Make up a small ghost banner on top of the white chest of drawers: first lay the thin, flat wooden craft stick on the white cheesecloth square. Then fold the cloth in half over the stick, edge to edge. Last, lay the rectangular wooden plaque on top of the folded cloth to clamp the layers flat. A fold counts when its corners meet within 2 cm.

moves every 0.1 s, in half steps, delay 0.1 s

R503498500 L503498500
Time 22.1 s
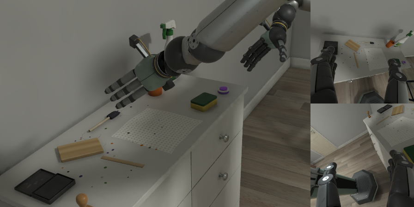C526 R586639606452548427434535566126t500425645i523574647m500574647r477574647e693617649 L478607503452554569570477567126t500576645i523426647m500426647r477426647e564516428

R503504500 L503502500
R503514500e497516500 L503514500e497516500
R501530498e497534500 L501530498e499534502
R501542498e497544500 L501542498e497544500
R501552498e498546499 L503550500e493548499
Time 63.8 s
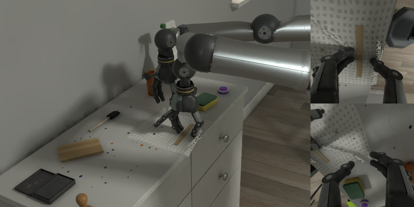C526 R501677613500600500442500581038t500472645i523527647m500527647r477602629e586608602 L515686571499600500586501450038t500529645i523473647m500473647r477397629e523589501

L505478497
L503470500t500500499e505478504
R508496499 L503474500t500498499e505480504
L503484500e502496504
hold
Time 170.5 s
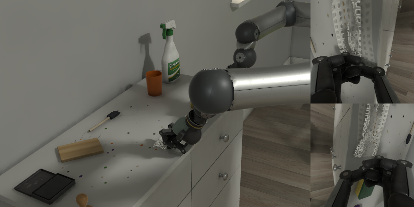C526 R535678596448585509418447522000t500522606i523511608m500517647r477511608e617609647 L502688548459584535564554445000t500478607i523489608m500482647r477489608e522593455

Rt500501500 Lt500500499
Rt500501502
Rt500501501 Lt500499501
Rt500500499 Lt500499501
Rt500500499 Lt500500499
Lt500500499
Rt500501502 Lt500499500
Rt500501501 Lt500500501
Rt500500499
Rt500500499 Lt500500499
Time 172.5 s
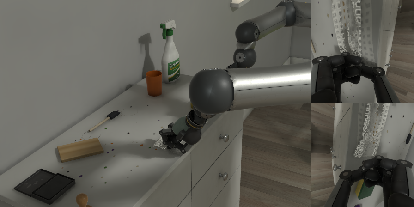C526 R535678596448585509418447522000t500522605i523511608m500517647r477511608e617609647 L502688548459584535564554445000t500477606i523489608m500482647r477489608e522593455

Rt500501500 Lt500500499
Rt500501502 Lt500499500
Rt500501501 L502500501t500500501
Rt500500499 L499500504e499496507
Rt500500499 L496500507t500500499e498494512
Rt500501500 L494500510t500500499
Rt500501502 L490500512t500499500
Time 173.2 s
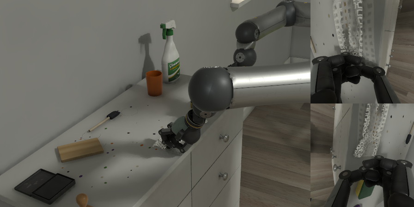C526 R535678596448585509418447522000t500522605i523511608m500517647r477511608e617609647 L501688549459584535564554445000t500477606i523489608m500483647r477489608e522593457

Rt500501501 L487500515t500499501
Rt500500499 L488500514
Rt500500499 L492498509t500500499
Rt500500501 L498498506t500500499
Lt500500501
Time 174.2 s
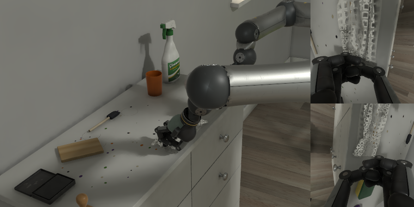C526 R535678596448585509418447522000t500522606i523511608m500517647r477511608e617609647 L499688551459585535564553445000t500478606i523489608m500483647r477489608e521593459

L512498489t500499501
Rt500500499 L512498489
Rt500500499 L512498489t500500499
Rt500500501 L511498491t500500499
L508498494
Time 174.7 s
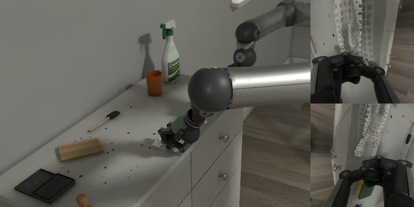C526 R535678596448585509418447522000t500522606i523511608m500517647r477511608e617609647 L502688548459584535564554445000t500478606i523489608m500483647r477489608e522593456

L507498495t500499501
Rt500500499 Lt500499501
Lt500500499
Rt500501500 Lt500500499
Rt500501501
Lt500499501
Rt500500499
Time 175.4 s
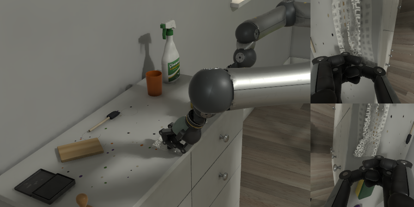C526 R535678596448585509418447522000t500522606i523511608m500517647r477511608e617609647 L502688548459584535564553445000t500478606i523489608m500483647r477489608e522593455

Rt500500499 Lt500499499
Rt500501500 Lt500500499
Rt500501502 Lt500499500
Rt500501501 Lt500499501
Rt500500499 Lt500499501
Rt500500499 Lt500500499
Lt500500499
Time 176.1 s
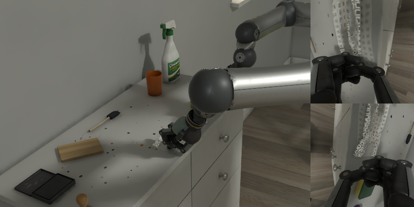C526 R535678596448585509418447522000t500522606i523511608m500517647r477511608e617609647 L502688548459584535564553445000t500477606i523489608m500483647r477489608e522593455

Rt500501502 Lt500500501
Rt500501501
Rt500500499
Rt500500499 Lt500500499
hold
Rt500501501 Lt500499500
Lt500499501
Rt500501500
Lt500500499
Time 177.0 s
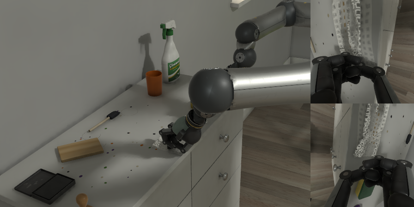C526 R535678596448585509418447522000t500523606i523511608m500517647r477511608e617609647 L502688548459584535564553445000t500478606i523489608m500483647r477489608e522593455

Lt500500499
Rt500500501 Lt500499500
Lt500499501
Rt500500499
Rt500500499 Lt500500499
Rt500501500 Lt500500499
Rt500501502 Lt500500501
Rt500501501
Rt500500499
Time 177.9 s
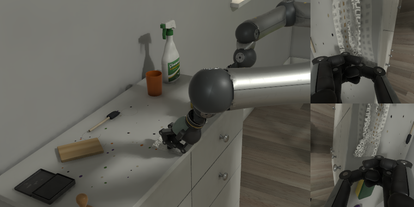C526 R535678596448585509418447522000t500522606i523511608m500517647r477511608e617609647 L502688548459584535564553445000t500478606i523489608m500483647r477489608e522593455

Rt500500499 Lt500500499
Rt500501500 Lt500500499
Rt500501502
Rt500501501 Lt500499501
Rt500500499
Rt500500499 Lt500499499
Rt500500501 Lt500500499
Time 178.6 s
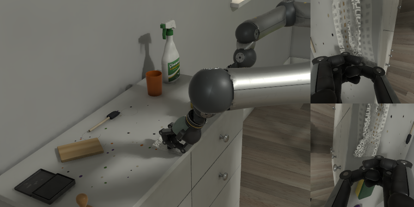C526 R535678596448585509418447522000t500523606i523511608m500517647r477511608e617609647 L502688548459584535564553445000t500478606i523489608m500483647r477489608e522593455

Lt500499500
Lt500499501
Rt500501499 Lt500499501
Lt500500499
Rt500501500 Lt500500499
Rt500501501 Lt500500501
hold
Rt500500499
Rt500500499 Lt500500499
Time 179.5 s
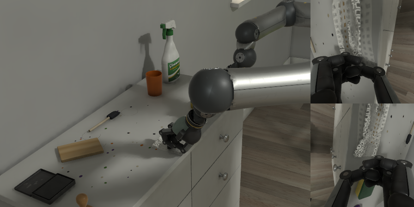C526 R535678596448585509418447522000t500523606i523511608m500517647r477511608e617609647 L502688548459584535564553445000t500478606i523489608m500483647r477489608e522593455

Rt500500501 Lt500500499
hold
Lt500499501
Rt500500499
Lt500499500
Rt500501500
Rt500501501
Lt500500501
Rt500500499 L500500503
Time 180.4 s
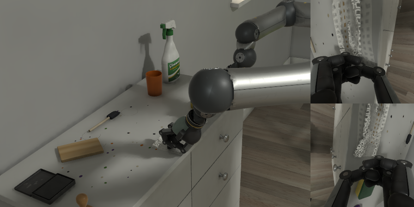C526 R535678596448585509418447522000t500522606i523511608m500517647r477511608e617609647 L502688548459584535564553445000t500478606i523489608m500483647r477489608e522593455

Rt500500499 L498500506t500500499
Rt500501500 L495500509t500500499
Rt500501502 L492500512t500499500e497494516
Rt500501501 L490498512t500499501
Rt500500499 L491496511
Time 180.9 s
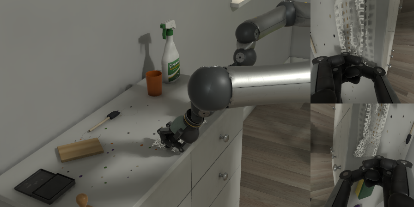C526 R535678596448585509418447522000t500523607i523511608m500517647r477511608e617609647 L500688550459584535564554445000t500478606i523489608m500484647r477489608e522592458

Rt500500499 L495488506t500500499
Rt500501500 L499478502t500500499
Rt500501502 L503466500t500500501
Rt500501501 L504456501
Rt500500499 L504460498
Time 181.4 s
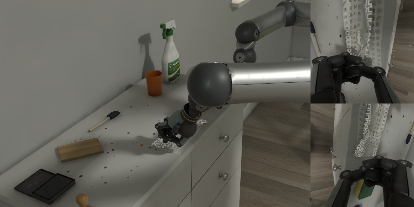C526 R535678596448585509418447522000t500523607i523511608m500517647r477511608e617609647 L499682551459584535564554445000t500478606i523489608m500484647r477489608e522589457

Rt500500499 L503470500t500499499
Rt500500501 L503482500
Lt500499500
Lt500499501
Rt500500499
Lt500500499
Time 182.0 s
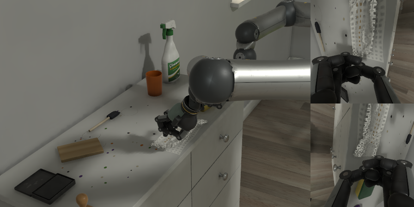C526 R535678596448585509418447522000t500522606i523511608m500517647r477511608e617609647 L499678551459585535564553445000t500477606i523489608m500483647r477489608e523588457

Rt500501500 Lt500500499
Rt500501501 Lt500501501
Lt500504510i500496510m500496502r500496510
Rt500500499 Lt500525533i500474530m500479505r500474531
Rt500500499 Lt500561543i500437533m500458503r500437533
Rt500501500 Lt500585531i500423514m500451498r500423514
Rt500501501 Lt500571512i500438492m500463494r500439493
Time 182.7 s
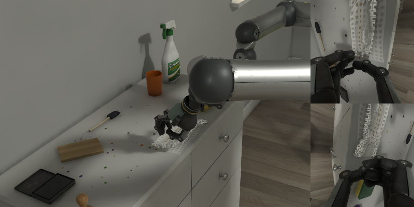C526 R535678596448585509418447522000t500522606i523511608m500517647r477511608e617609647 L499678551459585535564553445039t500510644i523447645m500454652r477447645e523588457

Lt500548497i500467485r500468485
Rt500500499 Lt500527493i500487490r500487491
Rt500500499 Lt500523492i500494495
Rt500500501 Lt500521491m500499500r500496496
Lt500520491
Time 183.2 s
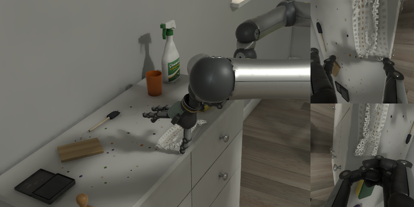C526 R535678596448585509418447522000t500522606i523511608m500517647r477511608e617609647 L499677551459585534564553445125t500569648i523398630m500426646r477400631e523587457

hold
Rt500501499 L502496501498500499500t500496500m500504500
L502494504497498495500t500486503m500508500
Rt500501500 L499494507493496489500t500483503m500510500
Rt500501501 L496496507486496483500t500485502m500510500e495480543
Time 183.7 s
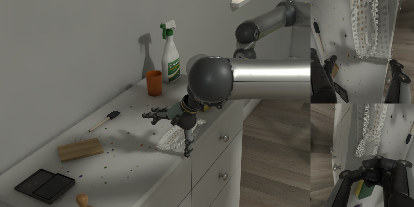C526 R535678596448585509418447522000t500523606i523511608m500517647r477511608e617609647 L499677551462586532567550445123t500573644i523397629m500432647r477398629e522587459

L494494510482496477500t500489501m500510500e495476556
Rt500500499 L494490510479494475500t500491500m500510499
Rt500500499 L495490512479494475500t500493500m500511500
Rt500500501 L495492512479494475500t500494500m500511500
L494492510479494475500t500494500m500511500
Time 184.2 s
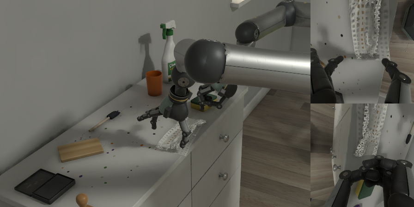C526 R535678596448585509418447522000t500522606i523511608m500517647r477511608e617609647 L498676554481597515578524442092t500558645i523397629m500448647r477397629e521582475

L494492510481494476500t500493500m500511500
Rt500500499 L497494510486496480500t500491500m500511500
L498496506489496485500t500491500m500505500
Rt500501500 L502496501494498492500t500491500m500504500
Rt500501501 Lt500491500
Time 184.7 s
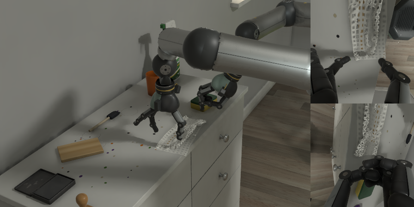C526 R535678596448585509418447522000t500522606i523511608m500517647r477511608e617609647 L496675556499600501583501444068t500548645i523397629m500462647r477397629e522581488

L503498500t500491500
Rt500500499 Lt500499499i500501501m500507499r500501501
Rt500500499 Lt500491498i500504503m500519496r500504503
Rt500501500 Lt500498500i500501500m500499500r500499500
Rt500501501 Lt500498500i500499499r500499499
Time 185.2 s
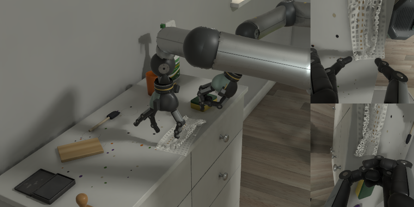C526 R535678596448585509418447522000t500522606i523511608m500517647r477511608e617609647 L497675556500600501582501443047t500538644i523400631m500474645r477400631e522581489

hold
Rt500500499
Rt500500499
Rt500501500 Lt500499500m500501500
Rt500501502 L505500497t500495500m500505500
Rt500501501 L511504493t500492500m500508500
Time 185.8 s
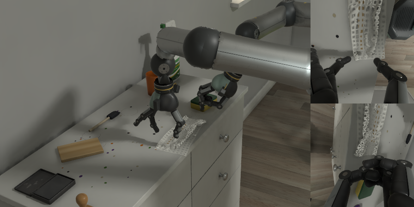C526 R535678596448585509418447522000t500522606i523511608m500517647r477511608e617609647 L497675556499600501582501443055t500538645i523397629m500465646r477398629e522581488

Rt500500499 L518508491t500489500m500511500
Rt500500499 L522510490t500488500m500511500
Rt500500501 L521512491t500494499i500501501m500508498r500501501
L515514494t500500501i500499500m500500501r500499500e500502503
L508514496t500499500m500501500
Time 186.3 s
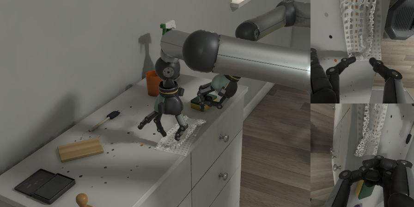C526 R535678596448585509418447522000t500522606i523511608m500517647r477511608e617609647 L501678554500600501582501443030t500525644i523398629m500479646r477398629e521582486

Rt500501499 L504512498t500497499i500501500m500504499r500500501
L504514498t500486496i500503503m500520493r500505504
Rt500501500 L501514498t500498500i500499499m500500501r500501500
Rt500501501 L501512498t500495499i500498498m500505499r500499499
L503510500t500504502i500497497m500491503r500498498
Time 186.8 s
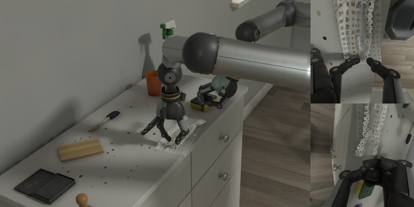C526 R535678596448585509418447522000t500522606i523511608m500517647r477511608e617609647 L501682554500600501582501443016t500520643i523400632m500486645r477402633e521584486

Rt500500499 L503510500i500497497r500497498
Rt500500499 L503508500r500496496
Rt500500501 L501506498r500496496
L501504498r500497497
hold
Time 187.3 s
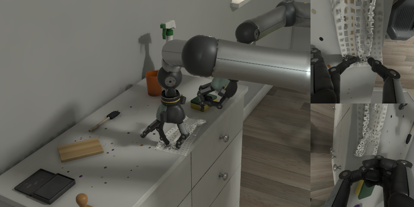C526 R535678596448585509418447522000t500522606i523511608m500517647r477511608e617609647 L501685554500600500582501443025t500522645i523400632m500480646r477399630e521586486

Rt500500499
hold
Rt500501500
Rt500501501
hold
Rt500500499
Rt500500499
Rt500501500
Rt500501501
hold
Rt500500499
Rt500500499
Rt500501500
Rt500501501
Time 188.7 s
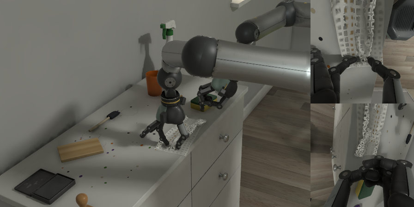C526 R535678596448585509418447522000t500522606i523511608m500517647r477511608e617609647 L501685554500600501582501443026t500523645i523400632m500480646r477398629e521586486

hold
Rt500500499
Rt500500499
Rt500500501
hold
Lt500499500i500497497m500501500
Rt500501499 L503498500t500495500m500504500
hold
Rt500501500 L504498498t500495500m500504500
Rt500501501 Lt500495500m500504500
L504498498t500495500m500504500
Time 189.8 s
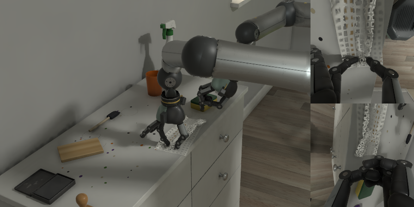C526 R535678596448585509418447522000t500522606i523511608m500517647r477511608e617609647 L501685554500600501582501443017t500518645i523401632m500484646r477398629e521586486

Rt500500499 L504498498t500495500m500504500
Rt500500499 L505498497t500495500m500504500
Rt500500501 Lt500495500m500504500
L504498498t500495500m500504500
L504498498t500495500m500505500
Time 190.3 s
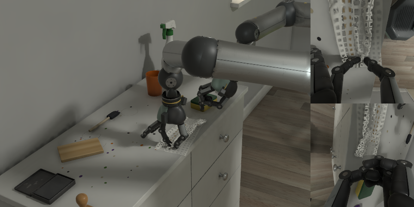C526 R535678596448585509418447522000t500522606i523511608m500517647r477511608e617609647 L502685553500600501582501443004t500511645i523401632m500489646r477398629e521586486

Rt500500499 L504498498t500495500m500505500
L504498498t500495500m500505500
Rt500501500 Lt500494499m500506499
Rt500501501 L503498500t500497499m500504499
Lt500493497i500498498m500510496r500501501
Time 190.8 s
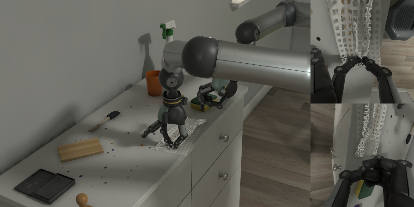C526 R535678596448585509418447522000t500522606i523511608m500517647r477511608e617609647 L502685553499600501582501443000t500508646i523401632m500491648r477398629e521586485

Rt500500499 Lt500490495i500501501m500515493r500505504
Rt500500499 Li500504503m500516493r500506505
Li500506504r500506505
Rt500501501 Li500506504r500506505
Li500507504r500507505
Rt500501499 Li500507504r500507504
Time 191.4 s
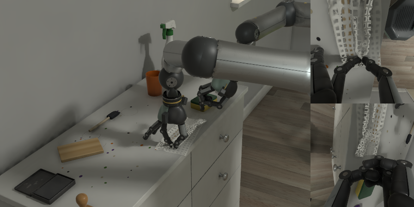C526 R535678596448585509418447522000t500522606i523511608m500517647r477511608e617609647 L502685553500600501582501443000t500508646i523408638m500491648r477406636e521586485

Rt500500499 Li500507504r500507504
Rt500501500 Li500507504r500507504
Rt500501501 Li500507504r500507504
Li500507503r500507504
Rt500500499 Lr500507503
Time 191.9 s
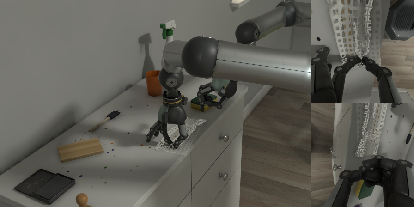C526 R535678596448585509418447522000t500522606i523511608m500517647r477511608e617609647 L502685553500600501582501443000t500508646i523419644m500491648r477417642e521586485

Rt500500499 L504496498
Rt500500501 L504492498
L503488497
L504484495
Rt500500499 L507480495
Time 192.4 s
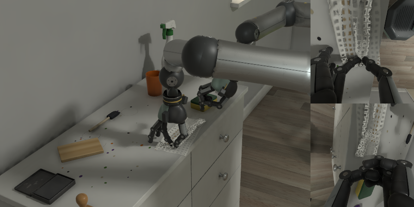C526 R535678596448585509418447522000t500522606i523511608m500517647r477511608e617609647 L503684553499600501582501443000t500508646i523423645m500491648r477423645e521585484

L507480495
Rt500501500 L505484497
Rt500501501 L504488498
hold
Rt500500499
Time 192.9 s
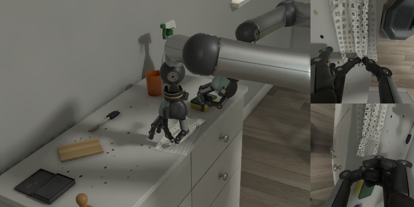C526 R535678596448585509418447522000t500522606i523511608m500517647r477511608e617609647 L503680552499600501582501443000t500508646i523423645m500491648r477423645e521583483

Rt500500499
Rt500501500
Rt500501502
Rt500501501
Rt500500499
Rt500500499
hold
Rt500501502
Rt500501501
Rt500500499
Rt500500499
hold
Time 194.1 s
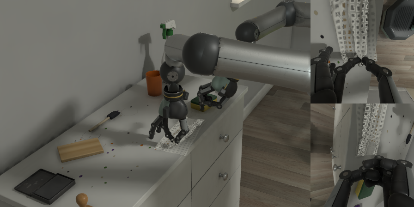C526 R535678596448585509418447522000t500522605i523511608m500517647r477511608e617609647 L503680552500600501582501443000t500508646i523423645m500491648r477423645e521583483

Rt500501501
hold
Rt500501500
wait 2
Rt500500501
hold
Rt500500499
Rt500500499
Rt500501500
